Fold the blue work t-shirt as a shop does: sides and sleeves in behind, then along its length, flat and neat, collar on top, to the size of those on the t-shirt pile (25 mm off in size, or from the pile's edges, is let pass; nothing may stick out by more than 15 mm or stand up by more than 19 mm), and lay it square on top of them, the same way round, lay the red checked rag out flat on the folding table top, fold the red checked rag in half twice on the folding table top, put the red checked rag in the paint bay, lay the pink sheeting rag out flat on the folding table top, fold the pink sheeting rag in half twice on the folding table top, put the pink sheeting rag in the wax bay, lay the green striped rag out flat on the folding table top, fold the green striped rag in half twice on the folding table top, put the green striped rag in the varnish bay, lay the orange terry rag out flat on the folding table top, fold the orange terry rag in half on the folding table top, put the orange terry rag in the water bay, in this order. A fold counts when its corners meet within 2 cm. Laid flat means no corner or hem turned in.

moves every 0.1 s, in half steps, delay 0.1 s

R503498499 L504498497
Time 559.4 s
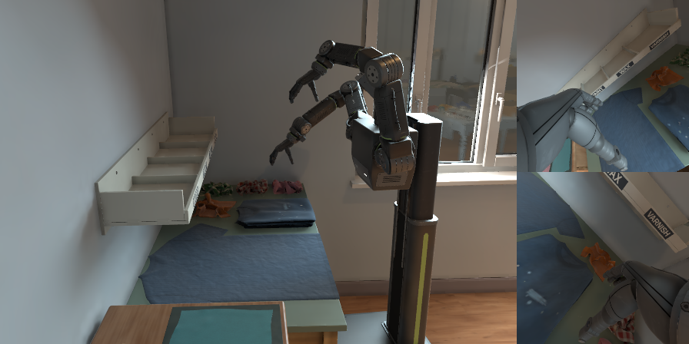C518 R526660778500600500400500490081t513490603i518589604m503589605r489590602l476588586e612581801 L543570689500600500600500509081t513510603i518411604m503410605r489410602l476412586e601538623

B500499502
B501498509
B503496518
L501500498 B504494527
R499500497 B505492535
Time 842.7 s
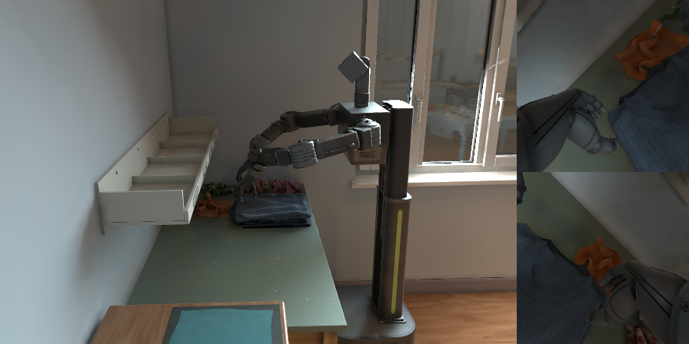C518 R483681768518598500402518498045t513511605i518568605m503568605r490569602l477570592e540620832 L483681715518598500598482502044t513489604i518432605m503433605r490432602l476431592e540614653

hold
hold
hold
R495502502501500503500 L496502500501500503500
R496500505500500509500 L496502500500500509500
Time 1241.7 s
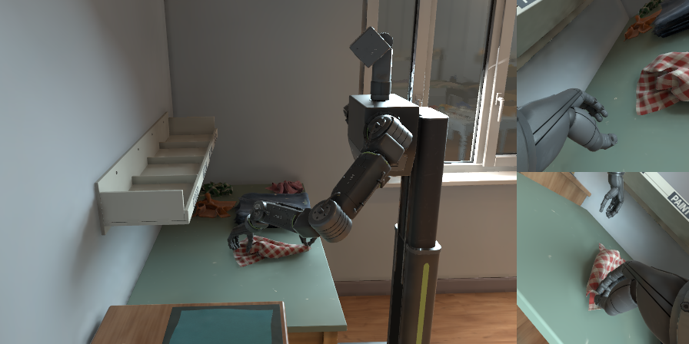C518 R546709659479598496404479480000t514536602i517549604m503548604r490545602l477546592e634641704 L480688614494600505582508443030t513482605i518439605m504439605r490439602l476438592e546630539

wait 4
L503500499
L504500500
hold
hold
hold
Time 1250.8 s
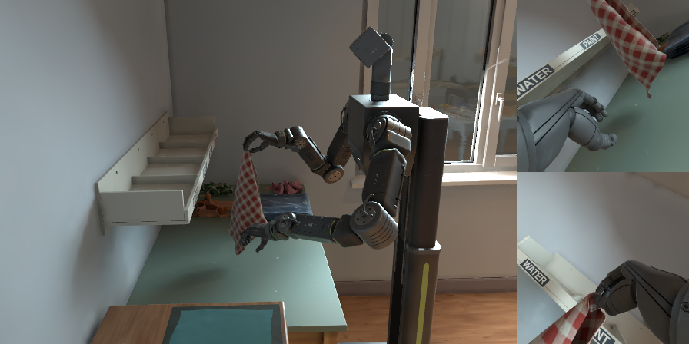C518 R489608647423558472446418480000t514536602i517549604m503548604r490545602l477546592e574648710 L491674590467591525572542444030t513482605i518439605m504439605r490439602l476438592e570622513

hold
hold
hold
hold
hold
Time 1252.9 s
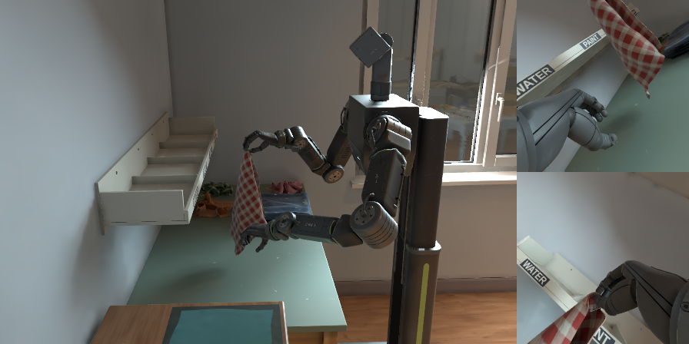C518 R489608647423558472446418480000t514536602i517549604m503548604r490545602l477546592e574648710 L491674590467591525572542444030t513482605i518439605m504439605r490439602l476438592e569621512

Le462458491
L502498501e461456493
Le460454495
Le459454498
Le456450499
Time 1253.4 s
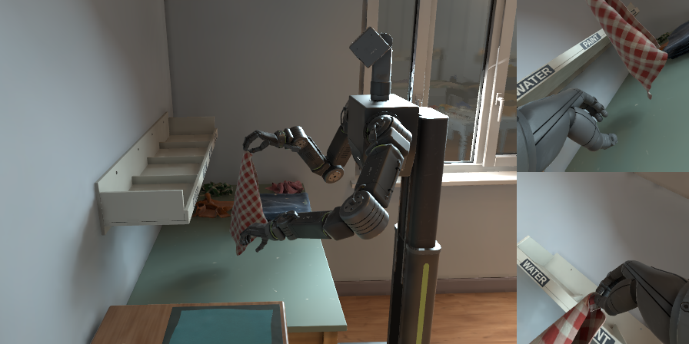C518 R489608647423558472446418480000t514536602i517549604m503548604r490545602l477546592e574648710 L491674590466591525572542444030t513482605i518439605m504439605r490439602l476438592e562612511

L502498501503500499500t500503500i500497500m500497500r500496500l500496500e460454501
L506498501504498500500t500507500i500493500m500493500r500493500l501493500e478472501
L513498501507494499500
L522496506514488498500
L529494509519484498500
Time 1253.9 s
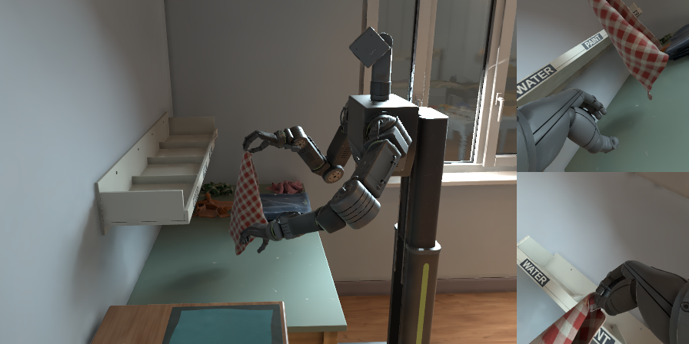C518 R489608647423558472446418480000t514536602i517549604m503548604r490545602l477546592e574648710 L493673591466589529574544450044t513489605i518433605m503433605r490433602l477431592e558607510

L536494512525480498500l500499500
L541494517529476498500
L543496520532474497500
L543496520534472498500
L543496522534472498500
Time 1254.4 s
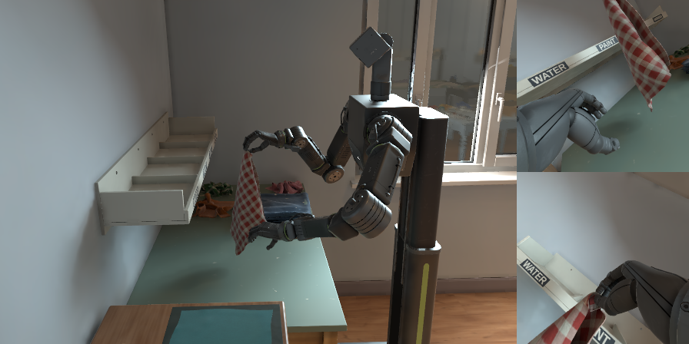C518 R489608647423558472446418480000t514536602i517549604m503548604r490545602l477546592e574648710 L500672594462584540581551471044t513489605i518432605m503433605r490432602l477430592e566614510

L543494522534472498500
L539494525534472498500
L537494529534474498500e516538518
L534496531534474498500
L535498534534474498500
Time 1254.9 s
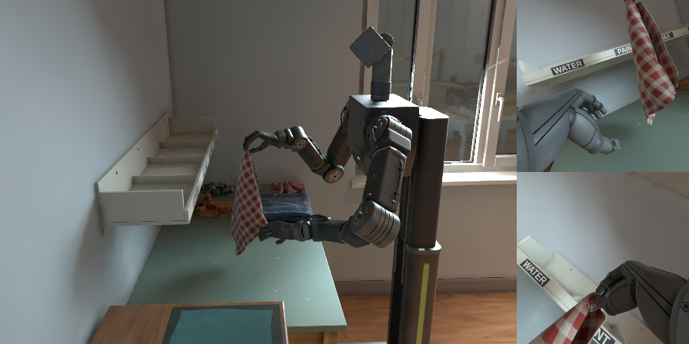C518 R489608647423558472446418480000t514536602i517549604m503548604r490545602l477546592e574648710 L507671599454573551585553500044t513489605i518432605m503433605r490432602l477430592e571622513

L535498534532472497500
L535498534532472497500
L532498535533474496500
L531498537535474496500
L531498539534474498500
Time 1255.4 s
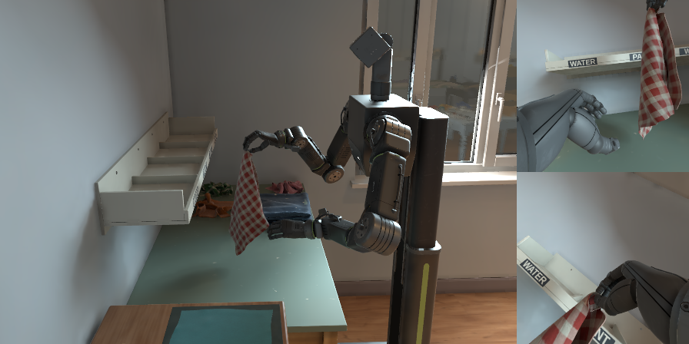C518 R489608647423558472446418480000t514536602i517549604m503548604r490545602l477546592e574648710 L514670607445561557583548528044t513489605i518432605m503433605r490432602l477430592e575633520

L530498540532472497500
L528500544532472497500
L526500548532472497500
L524498549532472497500
L520498551532472497500
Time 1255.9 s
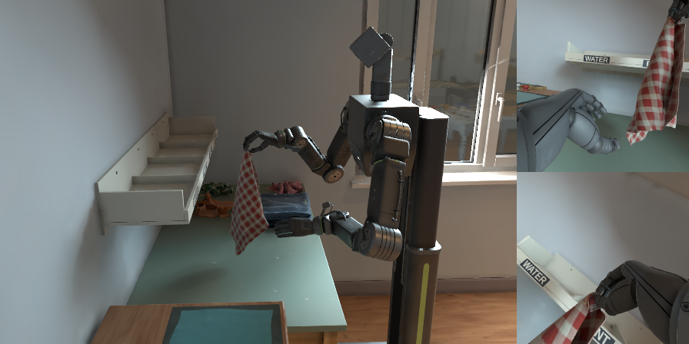C518 R489608647423558472446418480000t514536602i517549604m503548604r490545602l477546592e574648710 L519670616435549558575537554044t513489605i518432605m503433605r490432602l477430592e580644532

L517498554534472498500
L512500559534474498500
L508500563534474498500
L501500569533474496500
L498500574533472496500e534536615
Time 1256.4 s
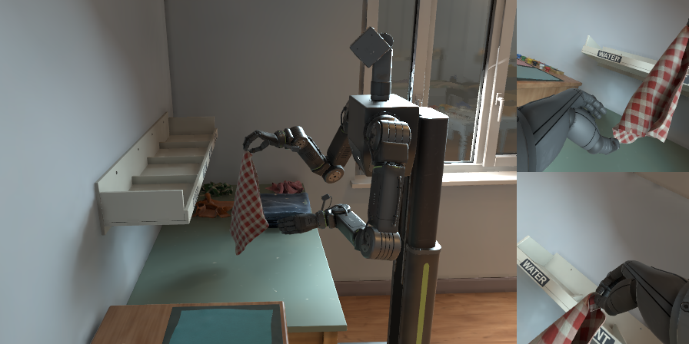C518 R489608647423558472446418480000t514536602i517549604m503548604r490545602l477546592e574648710 L520670629423535554562518577044t513489605i518432605m503433605r490432602l477430592e585654550

L495500577532474497500e541528621
L496500575529476498500e542520619
L496500566525480498500e531510605
L494500550519484498500e523504583
L495500535514490498500e517500559
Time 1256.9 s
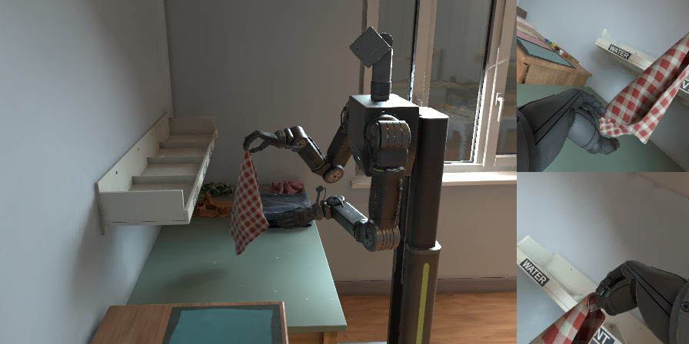C518 R489608648423558472446418480000t514536602i517549604m503548604r490545602l477546592e574648710 L518670642416527547550503587044t513489605i518432605m503433605r490432602l477430592e592658573

L498500519
hold
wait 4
L501498498
L500498496
hold
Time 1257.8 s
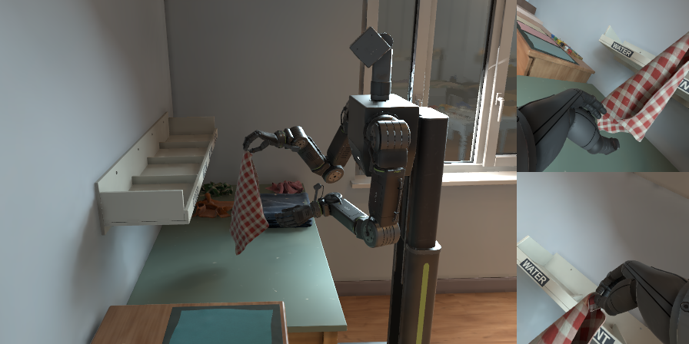C518 R489608648423558472446418480000t514536602i517549604m503548604r490545602l477546592e574648710 L518670645415526547548499588044t513489605i518432605m503433605r490432602l477430592e593657577

hold
L501500498
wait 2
L503494499t500499500r500502500l500502500
L501488498t500494499i500503500m500501500e513500506
L498480499t500498500i500502500m500502500l500501500e519500507
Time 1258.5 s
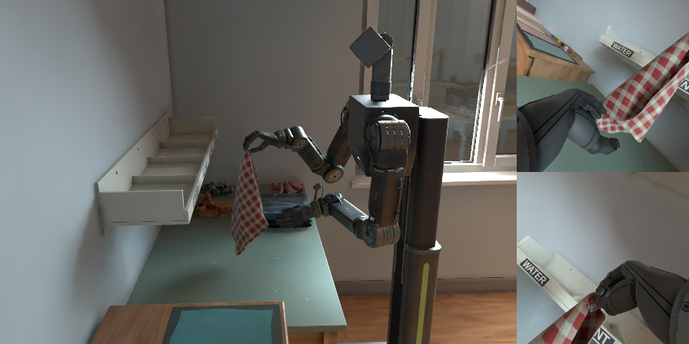C518 R489608648423558472446418480000t514536602i517549604m503548604r490545602l477546592e574648710 L517670645415526547548499588044t513489605i518433605m503433605r490433602l477431592e593657577

L496472498500502500500t500496500i500502500l500501500e523500508
L496464500500504500500t500501500e526500510
L493460501e529498514
L490458502500504500500e529496518
L488456503499504502500e518496517
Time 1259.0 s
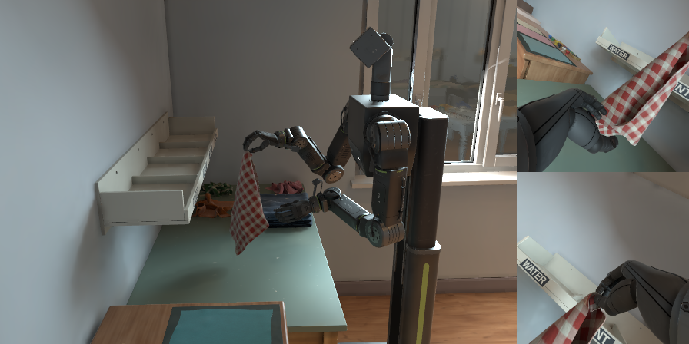C518 R489608648423558472446418480000t514536602i517549604m503548604r490545602l477546592e574648710 L516664645416526548550499587039t513486604i518435605m504434605r490434602l477433592e599657580

L484458506499506502500e503498512
L481458509e477500507
L474464512502504501500e454502503
L469472514e439500503
L466484517e433498502
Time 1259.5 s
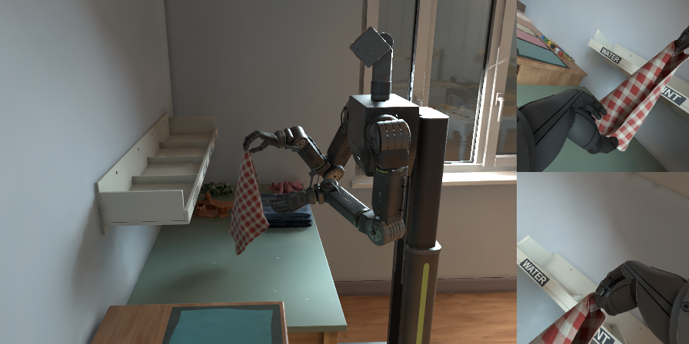C518 R489608648423558472446418480000t514536602i517549604m503548604r490545602l477546592e574648710 L511655648418526551553500585040t513487604i518435605m504434605r490434602l477433592e594657581

L464494521500502500500e429496505
L463502522e429492506
L463508522e432490508
L467510520e441488508
L473510516e452490508
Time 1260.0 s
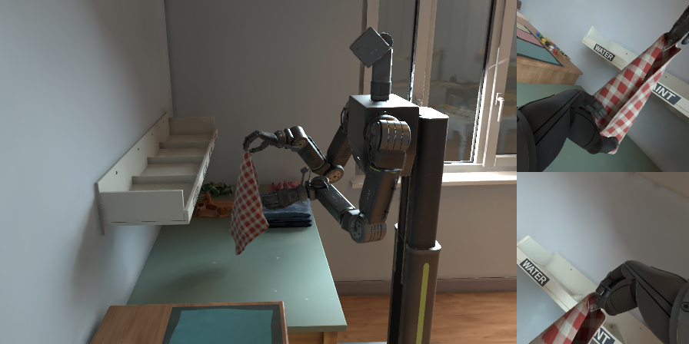C518 R489608648423558472446418480000t514536602i517549604m503548604r490545602l477546592e574648710 L504655652418526551553500585040t513487604i518435605m504434605r490434602l477433592e580656583

L480508510e462490506
L488508507e471492502
hold
hold
L501500498
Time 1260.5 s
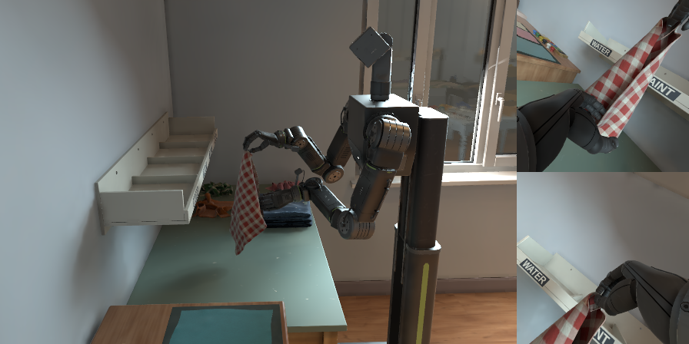C518 R489608648423558472446418480000t514536602i517549604m503548604r490545602l477546592e574648710 L500657654418526552553500585040t513487604i518435605m504434605r490434602l477433592e575654583

hold
hold
hold
hold
hold
